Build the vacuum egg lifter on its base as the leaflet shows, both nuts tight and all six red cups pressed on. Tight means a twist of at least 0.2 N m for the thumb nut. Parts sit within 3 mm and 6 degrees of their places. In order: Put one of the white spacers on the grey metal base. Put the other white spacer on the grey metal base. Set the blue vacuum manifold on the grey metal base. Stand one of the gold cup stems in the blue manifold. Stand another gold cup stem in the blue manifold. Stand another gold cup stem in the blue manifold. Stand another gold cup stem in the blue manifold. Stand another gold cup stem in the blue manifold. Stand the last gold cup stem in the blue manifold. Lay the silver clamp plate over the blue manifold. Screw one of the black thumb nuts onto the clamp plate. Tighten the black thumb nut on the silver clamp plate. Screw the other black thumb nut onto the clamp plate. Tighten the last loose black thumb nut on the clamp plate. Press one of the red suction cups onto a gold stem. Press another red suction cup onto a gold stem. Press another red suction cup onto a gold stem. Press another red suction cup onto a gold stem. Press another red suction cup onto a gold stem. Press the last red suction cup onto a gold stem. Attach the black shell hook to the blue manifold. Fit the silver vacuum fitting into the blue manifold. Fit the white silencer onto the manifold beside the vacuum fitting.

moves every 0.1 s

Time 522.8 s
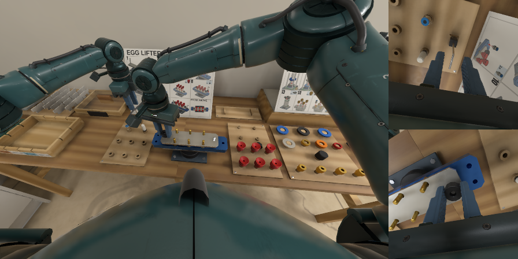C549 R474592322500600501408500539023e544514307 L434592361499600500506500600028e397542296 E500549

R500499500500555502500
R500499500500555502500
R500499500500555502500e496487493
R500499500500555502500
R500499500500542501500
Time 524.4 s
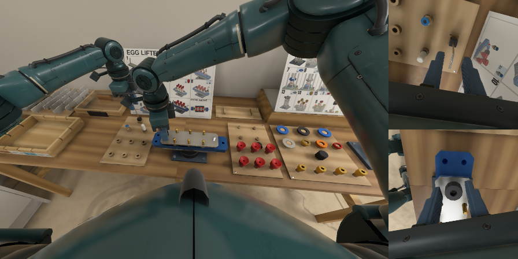C549 R474592322499600501471499596036e542507304 L434592361499600501506500600028e396542296 E500549

R500500501501446499500
R500500500501445500500e506510505
R500500500500445500500
R500500500500445499500
R500501500501446499500e504510504
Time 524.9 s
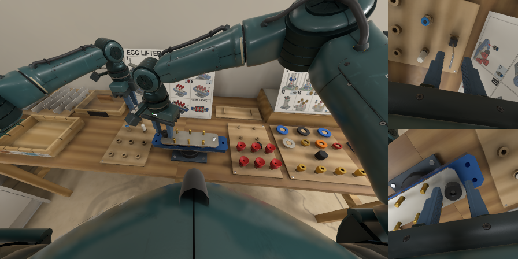C549 R474592322499600501403499525036e545514308 L434592361499600501506500600028e397542296 E500549

R500501500501446499500
R500500500501445499500
R500500500500445499500e503509503
R500500500500444499500
R500500500500444499500
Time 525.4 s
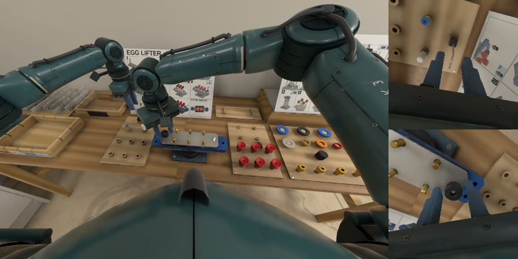C549 R474592322499600501428500431036e546519309 L434592361499600501506499600028e397541296 E500549

R501500500501445499500e503507502
R500500500501445500500
R499500500501445500500e501506502
R500500500500445499500
R500500500500444499500
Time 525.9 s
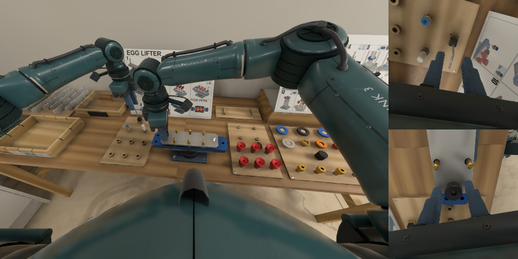C549 R474592322499600501521501402036e548524311 L434592361499600501506499600028e396542296 E500549

R500501500501445499500e501506501
R500501500501445499500
R500500500501444499500e500505501
R500500500500445499500
R500500500500445500500e500504501
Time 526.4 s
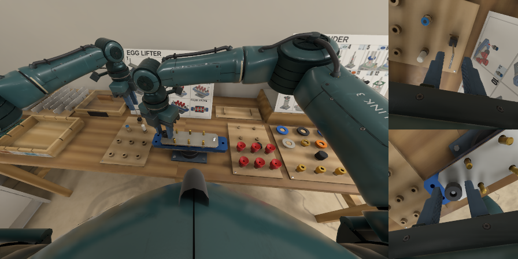C549 R474592322500600501594501467036e548527311 L434592361499600501506499600028e396542296 E500549

R500500500500445500500
R500499500501445500500
R500500500501444499500e501502500
R501501500501444499500
R500500500501445499500
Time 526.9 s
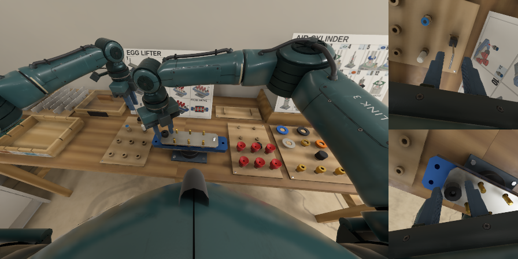C549 R474592322499600501577500564036e549529312 L434592361499600501506500600028e397542296 E500549

R500500500500457500500
R500500500500479500500
hold
hold
R500500500500501500479
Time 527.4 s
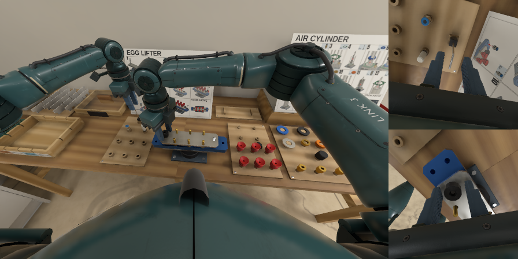C549 R474592322499600501546499589036e549531312 L434592361499600501506499600028e397542296 E500549

hold
hold
hold
R500500500500512500500e500495499
R500500500500534500500
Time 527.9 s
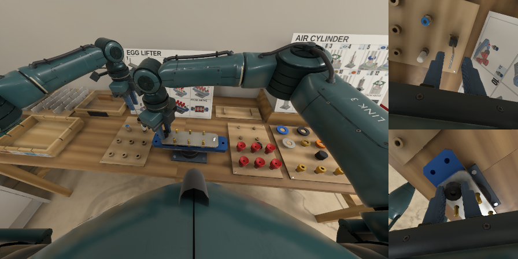C549 R474592322499600501553500585025e549530312 L434592361499600501506499600028e396541296 E500549

R500500501499549500500
R500500501499554501500e500497500
R500500501500555501500
R500500501500556501500e500493499
R500500501500556501500
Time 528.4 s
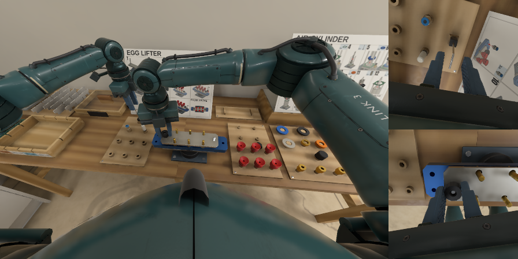C549 R474592322500600501600500505025e548528311 L434592361499600501506500600028e397542296 E500549

R500500501500555501500
R500500501500556502500e502493499
R500500501500556502500
R500500501500555501500
R501500501500555501500e499494499
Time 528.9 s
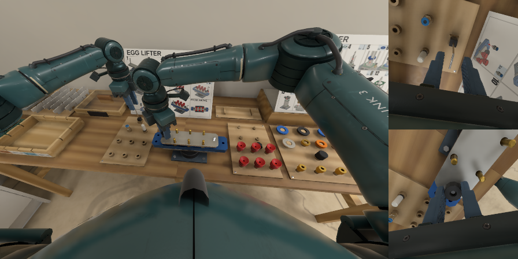C549 R474592322500600501556501417025e548525311 L434592361499600501506499600028e397542296 E500549

R501500500500555501500
R501500500500555501500e500491498
R501500500500555501500
R500500500500556501500
R500500500500556501500e498492498
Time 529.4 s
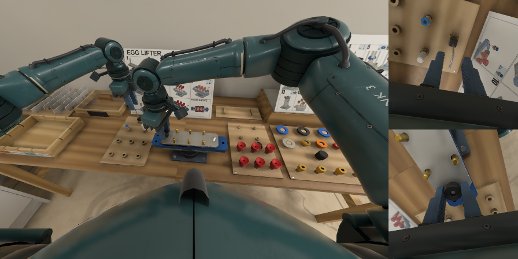C549 R474592322500600501458501409024e547522310 L434592361499600501506500600028e397542296 E500549

R500500500500555501500
R500500500499555501500e498489497
R500500500499555501500
R500500500499555501500
R500500500499554501500e498490496
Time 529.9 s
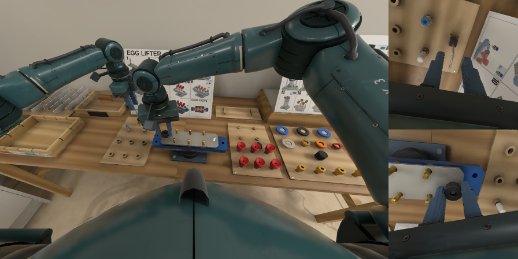C549 R474593322500600501401500488024e545517309 L434592361499600501506500600028e397542296 E500549

R500500500500555501500
R500500500500555501500
R500500500500556502500e497488495
R500500500500556502500
R500499500500554501500
